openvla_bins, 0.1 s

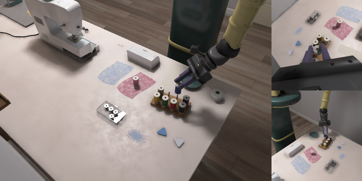R 175 -28 866, -70 56 44, -18 -73 66, 27. Camera 1514, -4 -66 -75

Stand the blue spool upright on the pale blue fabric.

120 122 130 128 128 128 49
